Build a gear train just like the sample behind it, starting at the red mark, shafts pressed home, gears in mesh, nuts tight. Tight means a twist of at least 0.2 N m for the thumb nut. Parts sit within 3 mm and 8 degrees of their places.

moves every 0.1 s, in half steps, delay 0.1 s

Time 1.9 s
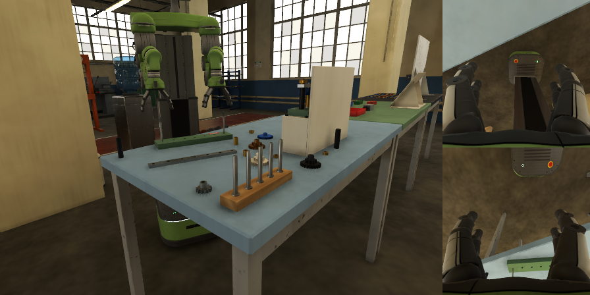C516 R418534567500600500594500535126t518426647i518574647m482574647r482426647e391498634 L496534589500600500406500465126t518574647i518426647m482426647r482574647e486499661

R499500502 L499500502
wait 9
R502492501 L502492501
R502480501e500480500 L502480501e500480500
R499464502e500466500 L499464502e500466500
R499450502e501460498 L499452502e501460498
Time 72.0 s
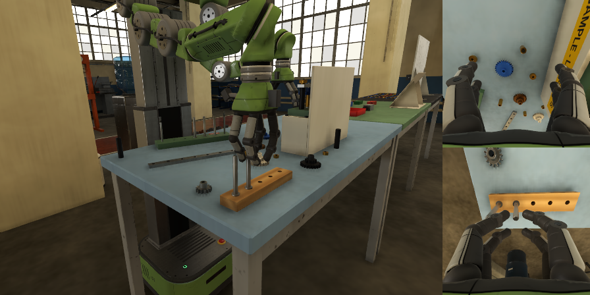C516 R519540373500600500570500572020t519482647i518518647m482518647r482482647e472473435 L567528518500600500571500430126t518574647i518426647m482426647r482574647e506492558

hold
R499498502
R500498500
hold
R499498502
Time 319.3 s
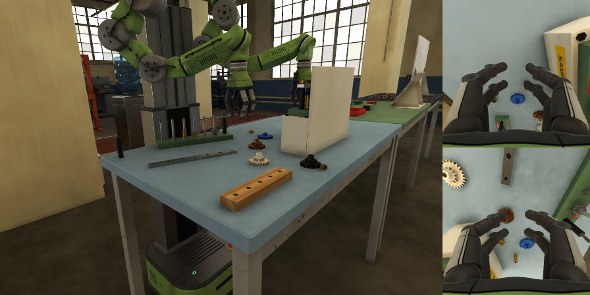C516 R521533473503600504432499573030t518477647i518523646m482522647r482477647e446490482 L596529539500600500539500408030t518523647i518477647m482477647r482523647e521484551

R524510421496464499500t500501500i500499500
R524510421497464500500
R525510419496464502500
R528510421494466501500
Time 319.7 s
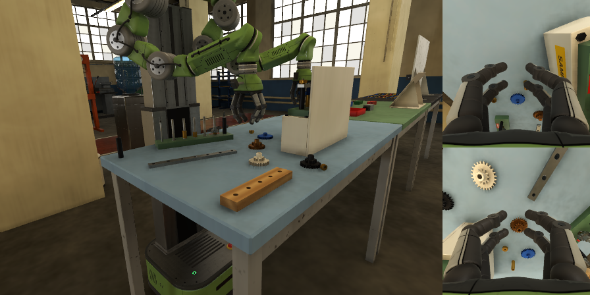C516 R527535453500600502413499550028t518478647i518522646m482522647r482477647e455487477 L596529539500600500539500408030t518523647i518477647m482477647r482523647e521484551

R532512426496466499500
R538512434494464498500
R545514442493464500500m500499500r500501500
R552516449491466498500
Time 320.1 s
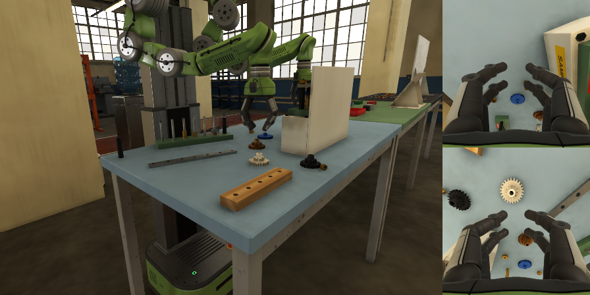C516 R534538440500600500404500529028t518478647i518522646m482522647r482477647e466486471 L596529539500600500539500408030t518523647i518477647m482477647r482523647e521484551

R559518454491466498500
R562518453491466498500
R565516456492464497500
R564516457491464496500
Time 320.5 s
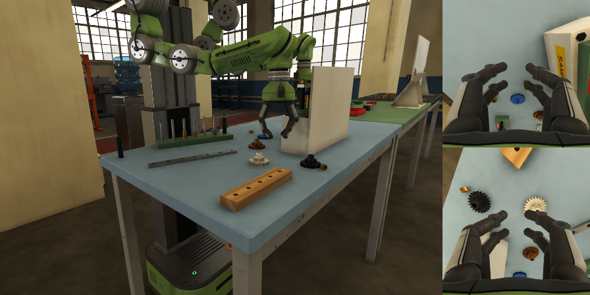C516 R547542429499600495400499504028t518478647i518522646m482521647r482478647e479483464 L596529539500600500539500408030t518523647i518477647m482477647r482523647e521484551

R562516459491466496500
R562518459491466496500
R561518461492466497500
R556518464492468497500
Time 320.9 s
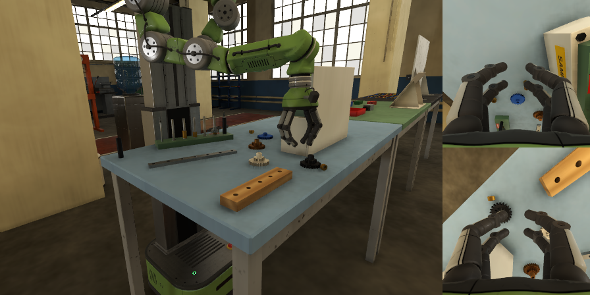C516 R562547418502599490403500475028t518478647i518522646m482521647r482478647e491479458 L596529539500600500539500408030t518523647i518477647m482477647r482523647e521484551

R551518468492474497500
R545524473495484496500
R540528480t500501500r500501500
R531526485i500499500
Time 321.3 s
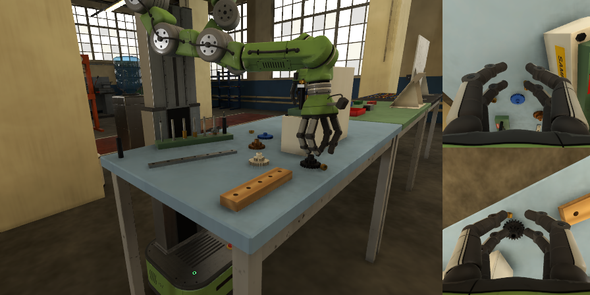C516 R573552412504599487407499462028t518478647i518522646m482521647r482478647e502474453 L596530539500600500539500408030t518523647i518477647m482477647r482523647e521484551

R520518493
R508508499
hold
hold
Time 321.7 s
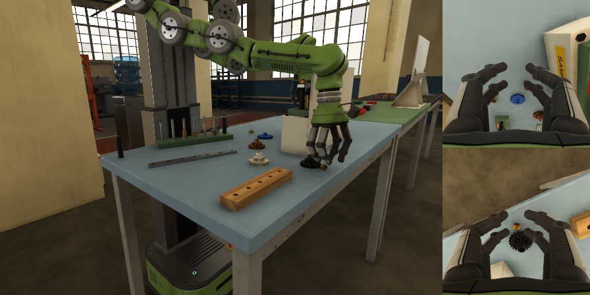C516 R576555411505599487407499462026t518479647i518521646m482521647r482479647e505471451 L596530539500600500539501408030t518523647i518477647m482477647r482523647e521484551

R497498500
L497498500
hold
R497498500500502500500
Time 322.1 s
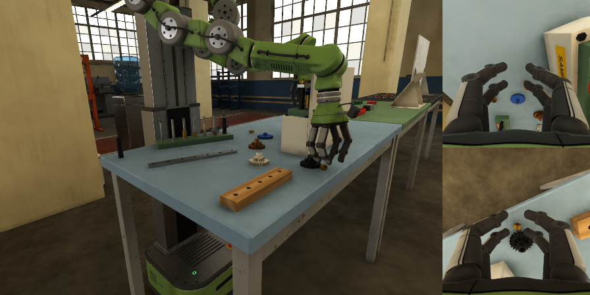C516 R576555411505599487407500462026t518479647i518521646m482521647r482479647e505471451 L596529539500600500539500408030t518523647i518477647m482477647r482523647e521484551

R496500499500506500500
R493504500500512500500m500499500
R493508500500516500500
R494508498500516500500
